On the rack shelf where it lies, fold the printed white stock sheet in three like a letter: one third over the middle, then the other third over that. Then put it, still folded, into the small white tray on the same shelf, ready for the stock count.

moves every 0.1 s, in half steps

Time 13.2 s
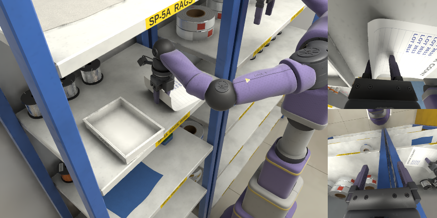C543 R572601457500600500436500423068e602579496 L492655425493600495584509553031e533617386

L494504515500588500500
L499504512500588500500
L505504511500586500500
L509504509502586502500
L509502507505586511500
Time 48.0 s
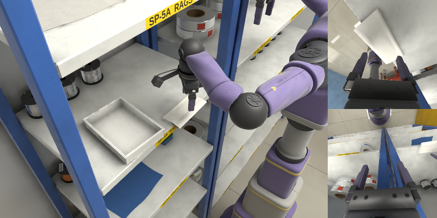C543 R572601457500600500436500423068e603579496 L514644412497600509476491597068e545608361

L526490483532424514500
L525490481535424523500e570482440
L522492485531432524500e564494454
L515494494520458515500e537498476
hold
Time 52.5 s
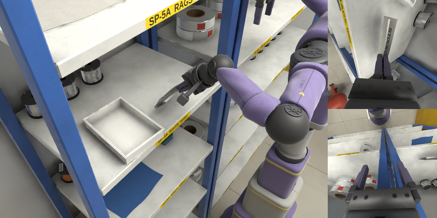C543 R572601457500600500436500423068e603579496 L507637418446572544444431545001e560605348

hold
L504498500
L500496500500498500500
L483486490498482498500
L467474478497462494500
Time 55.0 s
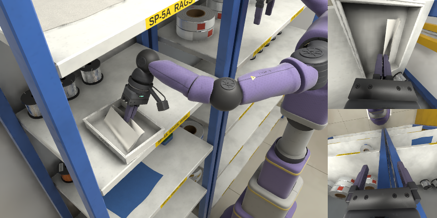C543 R572601457500600500436500423068e603579496 L468646393463588470431453445001e535611379

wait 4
L506496501
hold
hold
hold
L506498501500498500524
hold
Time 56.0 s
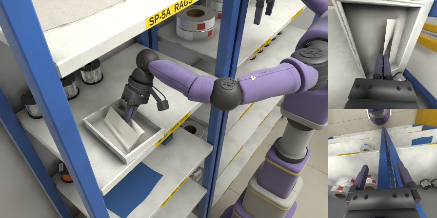C543 R572601457500600500436500423068e603579496 L468646393464588470432453444001e534611380

hold
hold
hold
hold
L508498501
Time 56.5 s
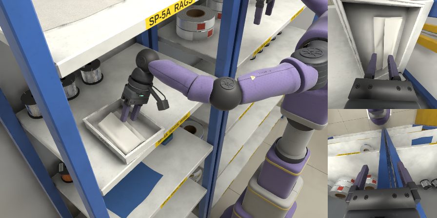C543 R572601457500600500436500423068e603579496 L468646393464588470432453444025e534611380

L512500503
L515502506
L515504508
L515506508
L515506508
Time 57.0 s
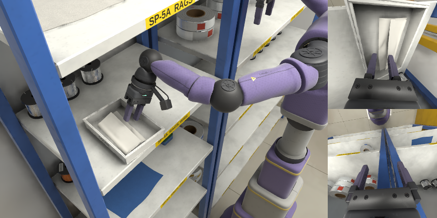C543 R572601457500600500436500423068e603579496 L470647395464588470432453444025e535611378

L517494508
L521470511
L522446515
L524430517
L524428517
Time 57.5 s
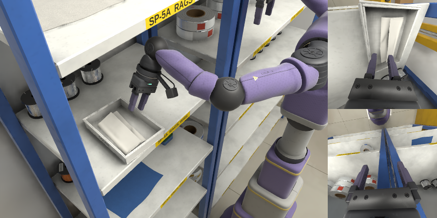C543 R572601457500600500436500423068e603579496 L474637398464588470432453444025e535608378

L519432512
L515448524
L514476550
L514496562
L513500558
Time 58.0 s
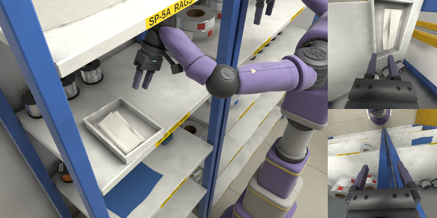C543 R572601457500600500436500423068e602579496 L478627408464588470432453444025e533605386

L511498540
L508498515
hold
hold
hold
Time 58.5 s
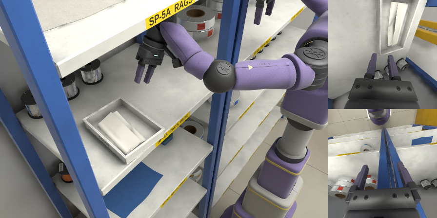C543 R572601456500600500436500423068e602579496 L478627413464588470432453444025e532605389

hold
hold
L506500503
hold
hold
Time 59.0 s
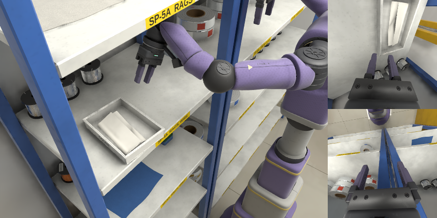C543 R572601457500600500436500423068e602579496 L478627414464588470432453444025e532605389

hold
L489506476500508502474
L472516452498514504500
L462522437495518507500
L456524430495520509500
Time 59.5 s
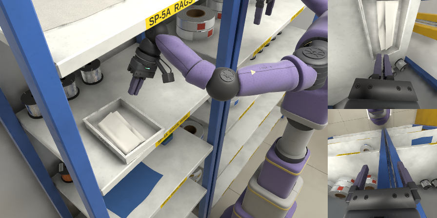C543 R572601457500600500436500423068e602579496 L470631403458586472428449453000e533606384

L453526428495522507500
L454528430497520508500
L459532438497514510500
L468536450497508508500
L476544465497504506500
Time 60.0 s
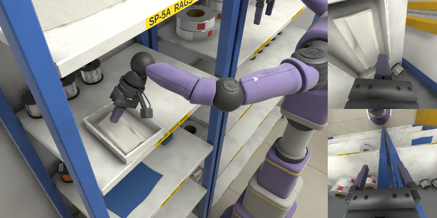C543 R572601457500600500436500423068e603579496 L458641386449583476425444464000e535609378

L484548480
L495546491
L502538496
L506528499
L508520501
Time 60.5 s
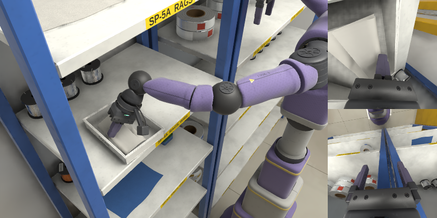C543 R572601457500600500436500423068e603579496 L455652384448582475426443465000e535613379

L508514501
L506510501
L506510501
L506508501
L506496501
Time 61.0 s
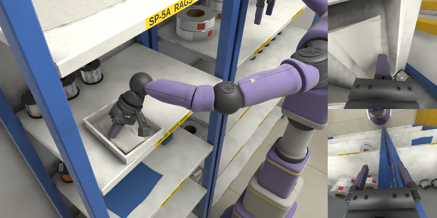C543 R573601457500600500436500423068e602579496 L456653384448582475426442465000e535614380

L506480501
L512452503
L521434507
L522452505
hold
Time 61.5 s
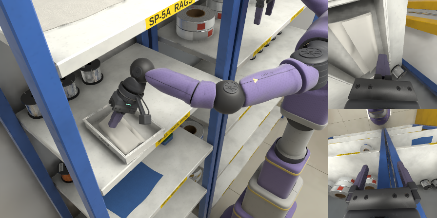C543 R573601457500600500436500423068e603579496 L458642385448582476426443465000e536611377

hold
hold
L504498500
hold
L510496501506498497518
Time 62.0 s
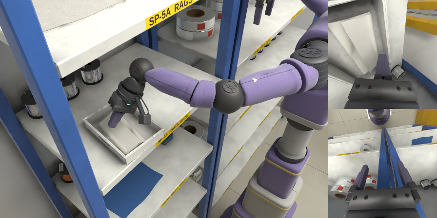C543 R572601457500600500436500423068e603579496 L457643385449582476426443464000e535610377

L514494500517492490500
L520494501524488485500
L524496501528488483500
L528500501528486483500
L530506502528486483500
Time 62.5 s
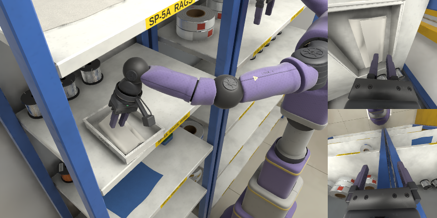C543 R572601457500600500436500423068e603579496 L462642385464593492424466444018e535608379

L528512500528486483500
L526518499526486485500
L522524501524490487500
L516530500517492490500
L514530502511494493500
